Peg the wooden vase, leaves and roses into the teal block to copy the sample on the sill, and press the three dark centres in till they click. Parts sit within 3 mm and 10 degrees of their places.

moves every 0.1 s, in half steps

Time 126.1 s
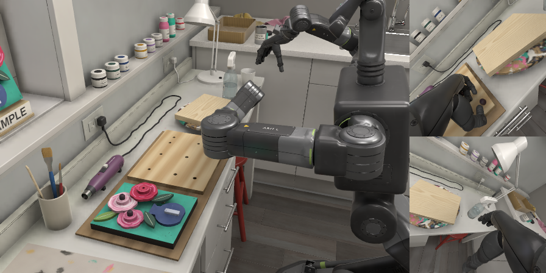C530 R567630615500600500435500576096t515488623i521606624m504606625r487607622l472604602e655610610 L518675553500600500586500450016t517475606i517431608m506457574r490460566l478461560e512623465

hold
hold
hold
L502510499
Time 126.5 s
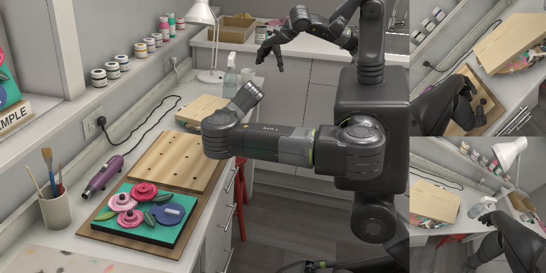C530 R567630615500600500435500576096t515488623i521606624m504606625r487607622l472604602e655610610 L518675553500600500586500450016t517475606i517431608m506457574r490460566l478461560e512624465

L502520499
L502522499
L499518498
L501514497
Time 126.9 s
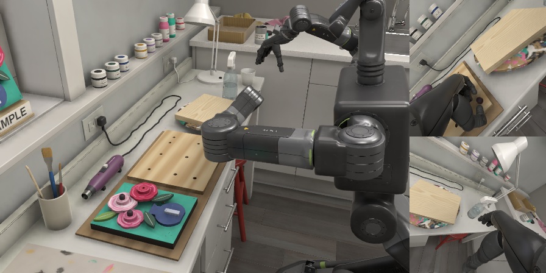C530 R567630615500600500435500576096t515488623i521606624m504606625r487607622l472604602e655610610 L518680553500600500586500450016t517475606i517431608m506457574r490460566l478461560e513626465

L501510497
L501504497
hold
L501498497
hold
Lt500497500i500503500
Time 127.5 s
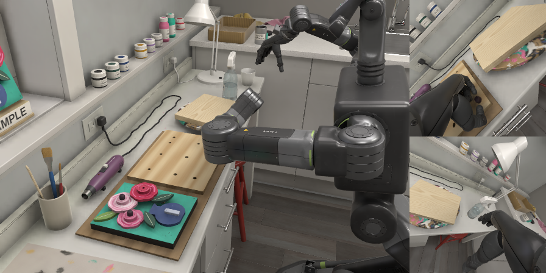C530 R567630615500600500435500576096t515488623i521606624m504606625r487607622l472604602e655610610 L518681553500600500586500450016t517475606i517431608m506457574r490460566l478461560e513627465

Lt500495500i500505500
hold
Li500505500
Li500505500
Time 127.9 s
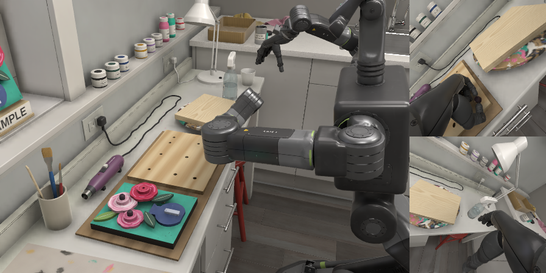C530 R567630615500600500435500576096t515488623i521606624m504606625r487607622l472604602e655610610 L518681553500600500586500450008t517470606i518437608m506457574r490460566l478461560e513627465

Lt500499500i500505500
Lt500498500i500505500
Lt500497500i500505500
Lt500499500i500501500
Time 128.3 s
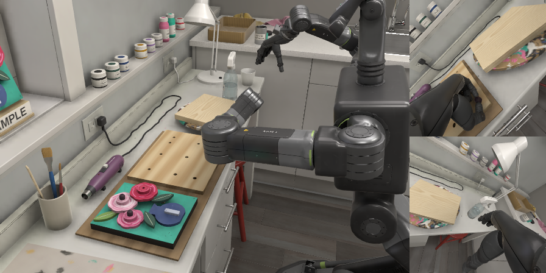C530 R567630615500600500435500576096t515488623i521606624m504606625r487607622l472604602e655610610 L518681553500600500586500450005t517468607i518441608m506457574r490460566l478461560e513627465

Lt501497498i501503498m500500499r500500499l501500499
Lt501494496i501506496m500500497r500500497l501500497
Lt501492496i502509495
Lm500500497r500500497l501500497
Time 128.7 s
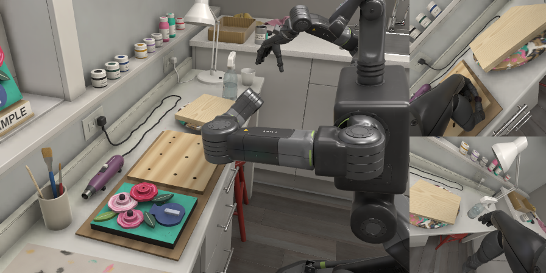C530 R567630615500600500435500576096t515488623i521606624m504606625r487607622l472604602e655610610 L518681553500600500586500450003t518467606i519441608m506457571r490460563l479461557e513627465

L501490497t501492497i502510496m500500497r500500497l501499497
L501482497m500500497r500500497
L501464497i501510495m500500497r500500497l500500498
L497446495m500500497r500500497l500500498
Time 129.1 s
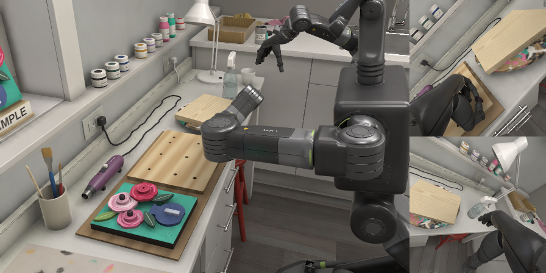C530 R567630615500600500435500576096t515488623i521606624m504606625r487607622l472604602e655610610 L518676553500600500586500450003t518467606i518441608m506456567r491460560l479461554e512626465

L487432482
L477430465m500500497r500499498l500499498e483458468
L459446442e475464443
L446466424e472480422
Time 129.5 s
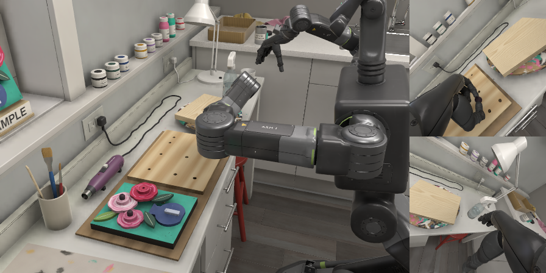C530 R567630615500600500435500576096t515488623i521606624m504606625r487607622l472604602e655610610 L512664544500600500586500450003t518467606i518441608m506456564r491459557l479460552e509618457

L439486412500500500500m500499499r499499499l500499499e473494409
L438492410501500502500e477498405
L438498410e485500403
L438498410m500499499r500498499l500499500e492500402
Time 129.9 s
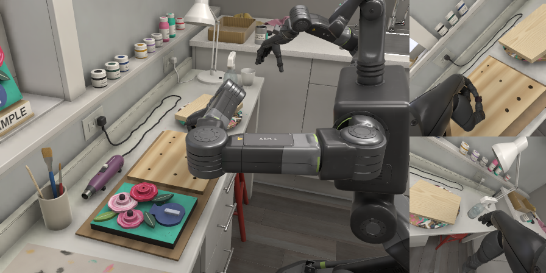C530 R567630615500600500434500576096t515488623i521606624m504606625r487607622l472604602e655610610 L498663526499600501586501450004t518467606i518441608m506455563r490459557l478459551e504618437

L437498408e498500402
L437498408e505500403
L436496411501500502500e511498406
L436498411e515498411
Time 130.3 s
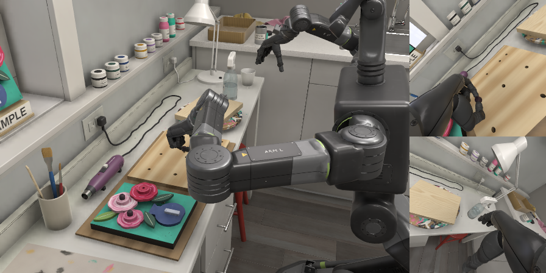C530 R567630615500600500434500576096t515488623i521606624m504606625r487607622l472604602e655610610 L484663507498600501586502450004t518467606i518441608m506455562r490457556l478458551e505617416

L437500408e519500414
L435498409501500502500e523500418
L435498409e527498425
L439498412
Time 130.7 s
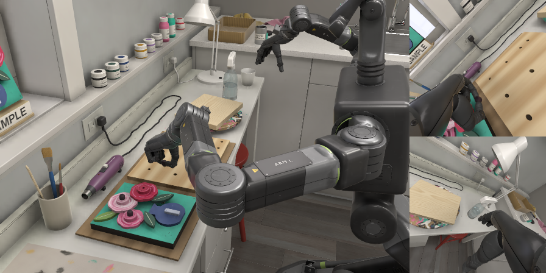C530 R567630615500600500434500576096t515488623i521606624m504606625r487607622l472604602e655610610 L471663488498600502586503449004t518467606i518441608m506455562r490457556l478458551e510617398

L443498416501500502500
L445500422
L458504438
L471508456
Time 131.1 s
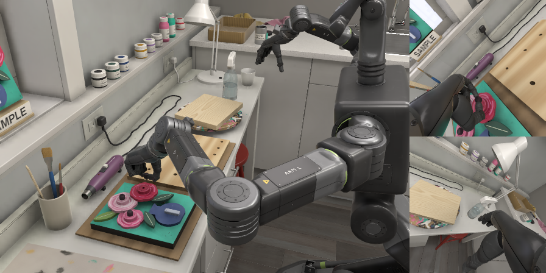C530 R567630615500600500435500576096t515488623i521606624m504606625r487607622l472604602e656610610 L461664474497600502586503449004t518467606i518441608m506455562r490457556l478458551e515618388

L484512476
L496514491
L501512497
hold
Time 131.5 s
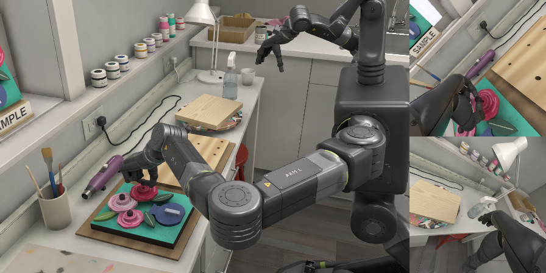C530 R567630615500600500435500576096t515488623i521606624m504606625r487607622l472604602e656610610 L459667471497600502586503449004t518467606i518441608m506455562r490457556l478458551e516619386

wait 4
L502498499
hold
hold
L502500499
L501502497502500504500
L501504497503500505500
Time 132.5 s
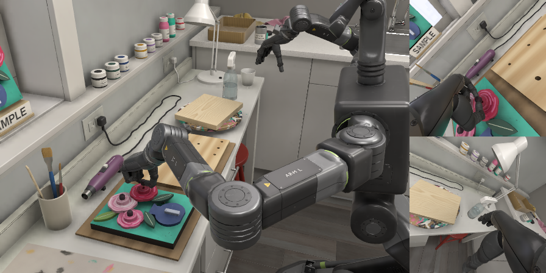C530 R567630615500600500435500576096t515488623i521606624m504606625r487607622l472604602e655610610 L459667472496600502586505449004t518467606i518441608m506455562r490457556l478458551e516619386

L501506497
L501504497
L501504497
hold
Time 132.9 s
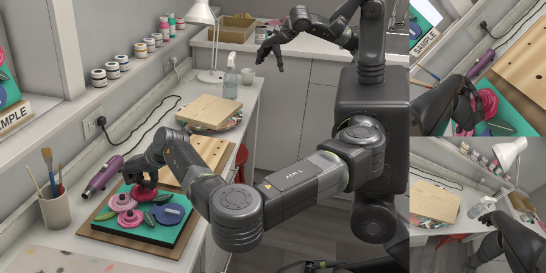C530 R567630615500600500435500576096t515488623i521606624m504606625r487607622l472604602e655610610 L459669471495600503586506450004t518467606i518441608m506455562r490457556l478458551e516620386

L502504499
L500504500t499492496i502510494
L500504500
L501502497
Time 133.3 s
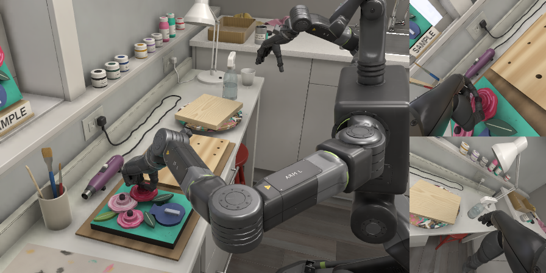C530 R567630615500600500435500576096t515488623i521606624m504606625r487607622l472604602e655610610 L459670472495600503586506450004t517467606i518441608m506455562r490457556l478458551e516621386

hold
hold
hold
L502500499
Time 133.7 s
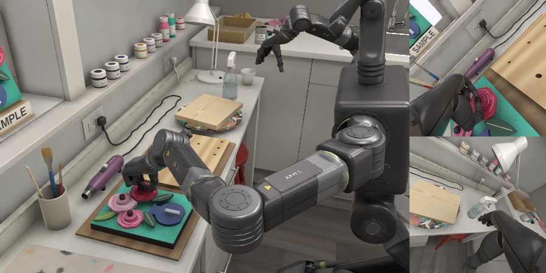C530 R567630615500600500435500576096t515488623i521606624m504606625r487607622l472604602e656610610 L459670471495600503586506450004t517467606i518441608m506455562r490457556l478458551e516621386

L502502499
L502504499e498492501
L501506497e500496500
hold
